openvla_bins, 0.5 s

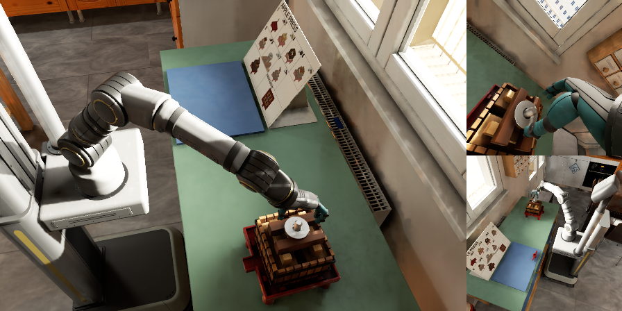R 149 137 823, -1 63 78, 100 1 1, 68, tips 13 -1 105, 17 80 105, 4 80 105. Base. Camera 987, 1 -63 -78

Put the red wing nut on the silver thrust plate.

126 92 148 128 127 127 216 128 128 128 128 128 128 128 128 128 128 128 128
